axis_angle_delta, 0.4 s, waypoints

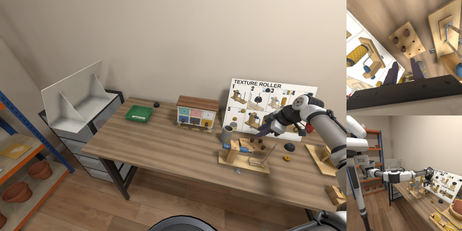R 777 -335 111, 24 27 -93, -92 37 -13, 33. Base. Camera 253 14 610, 75 12 -65, 16 -99 0

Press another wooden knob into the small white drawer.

position: 0.4 -0.8 -3.8; rotation: 0.28 0.68 -0.67 10.1
base: 0.0 0.0 0.0
